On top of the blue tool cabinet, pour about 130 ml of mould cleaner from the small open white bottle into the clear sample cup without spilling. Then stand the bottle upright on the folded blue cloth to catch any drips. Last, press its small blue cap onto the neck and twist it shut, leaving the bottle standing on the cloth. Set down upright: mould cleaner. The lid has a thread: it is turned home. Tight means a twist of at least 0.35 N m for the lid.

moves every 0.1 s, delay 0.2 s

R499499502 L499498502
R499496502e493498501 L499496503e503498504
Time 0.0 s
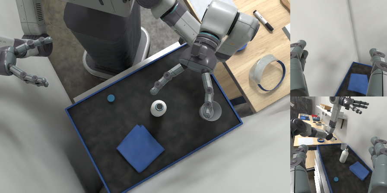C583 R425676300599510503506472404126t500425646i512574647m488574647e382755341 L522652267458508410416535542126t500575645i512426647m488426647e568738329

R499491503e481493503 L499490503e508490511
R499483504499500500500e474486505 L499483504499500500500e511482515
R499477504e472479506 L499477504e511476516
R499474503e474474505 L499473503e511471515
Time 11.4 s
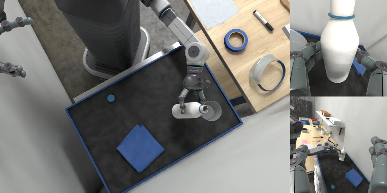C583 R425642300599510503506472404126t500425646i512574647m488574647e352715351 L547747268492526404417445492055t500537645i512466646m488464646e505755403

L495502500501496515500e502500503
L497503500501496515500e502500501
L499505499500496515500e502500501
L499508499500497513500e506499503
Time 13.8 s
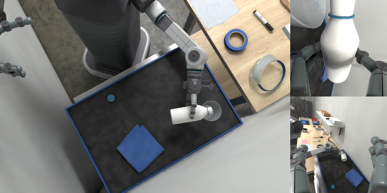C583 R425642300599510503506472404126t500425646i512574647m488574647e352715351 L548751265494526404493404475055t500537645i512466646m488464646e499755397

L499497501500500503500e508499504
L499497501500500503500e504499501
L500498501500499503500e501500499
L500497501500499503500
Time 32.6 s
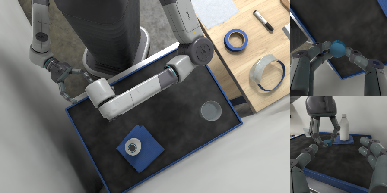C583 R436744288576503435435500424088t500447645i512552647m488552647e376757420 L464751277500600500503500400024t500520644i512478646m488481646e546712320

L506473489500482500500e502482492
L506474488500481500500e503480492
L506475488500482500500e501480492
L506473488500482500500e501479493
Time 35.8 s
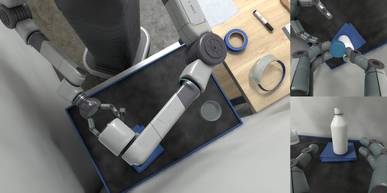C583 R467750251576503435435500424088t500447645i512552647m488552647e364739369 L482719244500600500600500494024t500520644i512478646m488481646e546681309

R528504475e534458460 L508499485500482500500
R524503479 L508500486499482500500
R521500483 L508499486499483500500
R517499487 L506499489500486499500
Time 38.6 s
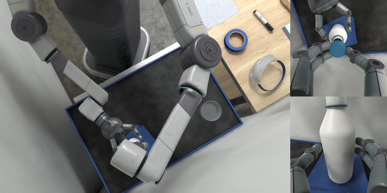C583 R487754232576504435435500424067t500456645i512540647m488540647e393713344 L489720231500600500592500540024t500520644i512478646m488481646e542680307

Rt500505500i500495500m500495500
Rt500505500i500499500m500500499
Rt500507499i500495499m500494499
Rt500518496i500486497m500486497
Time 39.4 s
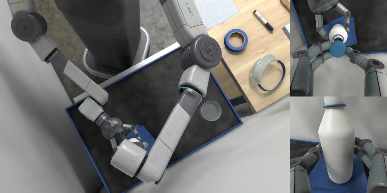C583 R487754232576504435435500424056t500463645i512536646m488536646e393713344 L489720231500600500592500540024t500520644i512478646m488481646e542680307

hold
L500504503499500501500
L500510504498500502500
L500512504499500502500
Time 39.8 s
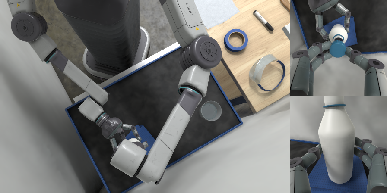C583 R487754232576504435435500424056t500463645i512535647m488535646e393713344 L489720231500600500592500540024t500520644i512478646m488481646e542680307

L500510503499500501500i500516494
L499505503
hold
hold
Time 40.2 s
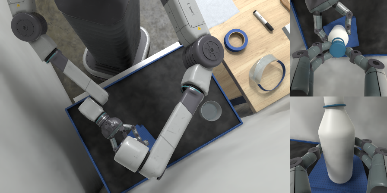C583 R487754232576504435435500424056t500463645i512535647m488535646e393713344 L489726232498600498592503540024t500520644i512478646m488481646e544683308

hold
hold
L500499501
L500501501500500501500
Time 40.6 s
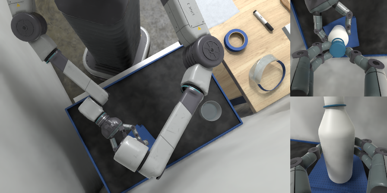C583 R487754232576504435435500424056t500463645i512535647m488535646e393713344 L489726232498600498592503540024t500520644i512478646m488481646e545683308

L499503501499500501500
L499503501
L499503502
L499504502
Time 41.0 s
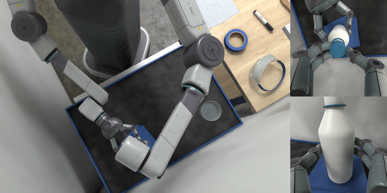C583 R487754232576504435435500424056t500463645i512535647m488535646e393713344 L489727231497600497592504540024t500520644i512478646m488481646e545684309

L499504502
L499503501
L499503501
L499505502t500482493i500518494m500513495
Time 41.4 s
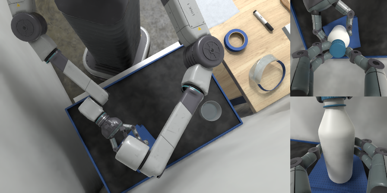C583 R487754232576504435435500424056t500463645i512535647m488535646e393713344 L489729231497600497592504540024t500520644i512478646m488481646e545685309

L499498502t500479492i500520493m500515495
Lt500478491i500521493m500516494
L499499501
Lm500515494
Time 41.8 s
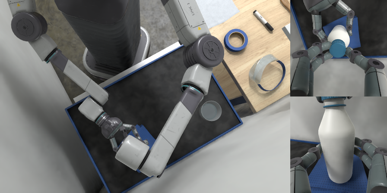C583 R487754232576504435435500424056t500463645i512535647m488535646e393713344 L489729231497600497592504540024t500520644i512478646m488481646e545685309

hold
hold
L500499502500503500500t500481492i500519493m500513495
L500501501500517499500t500484495i500516495m500510497
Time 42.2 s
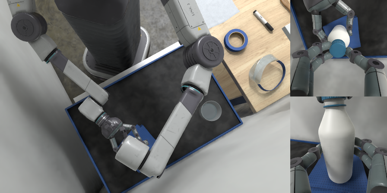C583 R487754232576504435435500424056t500463645i512535647m488535646e393713344 L489729231497600497592504540023t500520644i512478646m488482645e545685309

L499502501499532499500t500484494
L499503501498541499500t500482493i500518494m500512496
L500503501498544498500t500479491i500520493m500514495
L500504501499546498500t500477490i500522492m500516494
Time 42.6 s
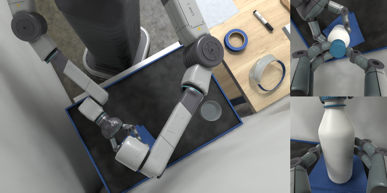C583 R487754232576504435435500424056t500463645i512535647m488535646e393713344 L489730231497600497600503508024t500521645i512478646m488481646e545684309

L499504501499547498500
L499504501499546498500
L500504501499547498500
L500504502498546498500
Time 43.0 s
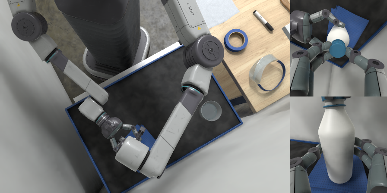C583 R487754232576504435435500424056t500462645i512535647m488535646e393713344 L489730231497600497582501443023t500520644i512478646m488482645e545684309

L500504502498546498500
L500504501498546498500
L500505501498547498500
L500505501498546498500
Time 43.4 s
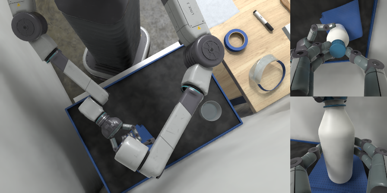C583 R487754232576504435435500424056t500462645i512535647m488535646e393713344 L488730231497600497527498404023t500520644i512478646m488482645e545683308

L500504501498547498500
L500504501498546498500
L500505501498546498500
L500505502498547498500
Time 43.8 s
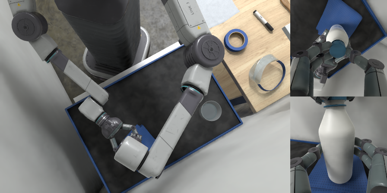C583 R487754232576504435435500424056t500463645i512535647m488535646e394713344 L488730231497600497460496408023t500520644i512479645m488482645e545682308

L500504502498547499500
L500504501498547499500
L501504501498545499500
L501505501498546498500
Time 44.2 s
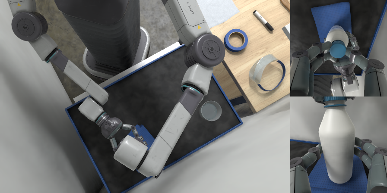C583 R487754232576504435435501424056t500463645i512535647m488535647e394713344 L488730232497600497410496456023t500521645i512479645m488482645e545682308

L500505501498546498500
L500504501499547499500
L501504501499537499500
L500504501499519500500
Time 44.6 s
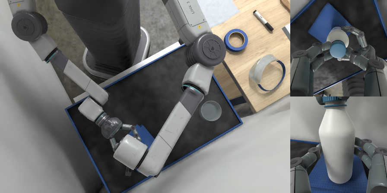C583 R487754232576504435435501424056t500463645i512535647m488535647e393713344 L488730232497600497403498523023t500521644i512479645m488482645e545681308

L500504501500506500500
hold
hold
L500504501500503500500
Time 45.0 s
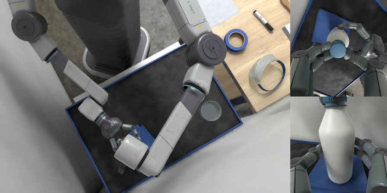C583 R487754232576504435435501424056t500463645i512535647m488536647e393713344 L488730232497600497412499547023t500521644i512479645m488482645e546681309

L500505501500510499500
L500505501500515499500
L500505501500517499500
L500505501499518500500t500476489m500514495
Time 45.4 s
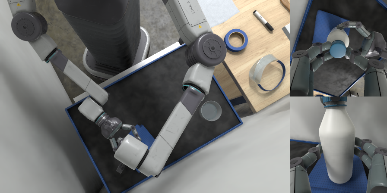C583 R487754232576504435435501424056t500463645i512535647m488536647e393713344 L488730232497600497417499555023t500521644i512479645m488482645e546681309

L500505501499517500500
L500505501500517499500
L500505501500518499500
L500505501500518499500
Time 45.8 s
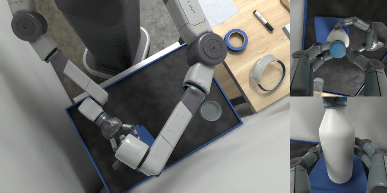C583 R487754232576504435435501424056t500463645i512535647m488536647e393713344 L488731232496600497433500574023t500520644i512479645m488482645e546681309

L500505501500518499500
L499505501500516499500
L499505501500512499500
L499505501500509499500
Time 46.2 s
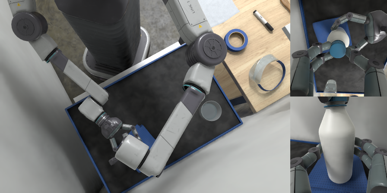C583 R487754232575504434434501425056t500463645i512535647m488535647e393713345 L489731232497600497454501589023t500520644i512478646m488482645e546680309

L499504501500508499500
L499504501500507500500
L499505501500507500500
R499498502500500500500 L499499501500500500500
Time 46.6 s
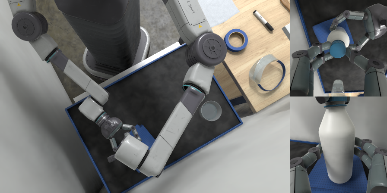C583 R487754232575504434434501425056t500463645i512535647m488535646e393713345 L489731232497600497464502593023t500520644i512478646m488483645e546680309

hold
hold
L499499502
hold
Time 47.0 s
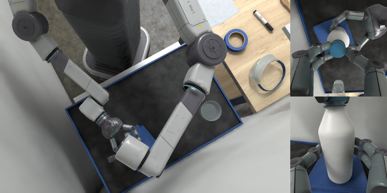C583 R487754231574504433433501426056t500463645i512535647m488535646e394714345 L489730232497600497463502593023t500520644i512478646m488483645e546680309

Rt500523495i500481496m500482497 Lt500481492i500518494m500510497
Rt500509499i500493499m500493499 Lt500493497i500507498m500504499
Rt500499500i500501500m500501500 Lt500501500i500499500m500499500
Rt500499500 Lt500501500m500499500
